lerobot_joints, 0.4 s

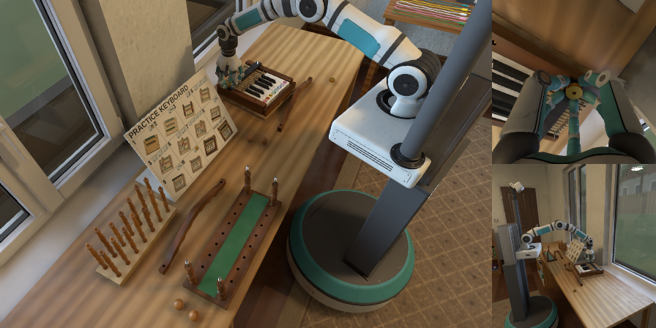R joints -8 65 61 0 54 22, 743 92 95, 0 0 -100, 97 -25 0, 34, tips 0 -25 146, 24 -8 146, 15 20 146, -15 20 146, -24 -8 146. Torso joints 672. Base. Camera -159 909 1017, 44 -45 -77, -71 -70 0
{"j1.pos": -7.6, "j2.pos": 64.9, "j3.pos": 61.1, "j4.pos": 0.3, "j5.pos": 53.8, "j6.pos": 21.9, "grip.pos": 21, "thumb_x.pos": 0.0, "thumb_y.pos": -24.8, "thumb_z.pos": 146.5, "index_x.pos": 23.8, "index_y.pos": -7.7, "index_z.pos": 146.0, "middle_x.pos": 14.8, "middle_y.pos": 20.3, "middle_z.pos": 145.9, "ring_x.pos": -14.8, "ring_y.pos": 20.0, "ring_z.pos": 146.1, "little_x.pos": -24.2, "little_y.pos": -8.3, "little_z.pos": 146.1, "t1.pos": 672.2, "forward.pos": 0.0, "left.pos": 0.0, "turn_left.pos": 0.0}

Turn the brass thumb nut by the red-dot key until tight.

{"j1.pos": -7.6, "j2.pos": 65.0, "j3.pos": 60.8, "j4.pos": 0.2, "j5.pos": 54.3, "j6.pos": -27.2, "grip.pos": 22, "thumb_x.pos": 0.0, "thumb_y.pos": -25.8, "thumb_z.pos": 146.4, "index_x.pos": 24.2, "index_y.pos": -7.9, "index_z.pos": 146.2, "middle_x.pos": 15.0, "middle_y.pos": 20.7, "middle_z.pos": 146.1, "ring_x.pos": -14.9, "ring_y.pos": 20.2, "ring_z.pos": 146.1, "little_x.pos": -23.5, "little_y.pos": -8.3, "little_z.pos": 145.8, "t1.pos": 672.2, "forward.pos": 0.1, "left.pos": 0.0, "turn_left.pos": 0.0}
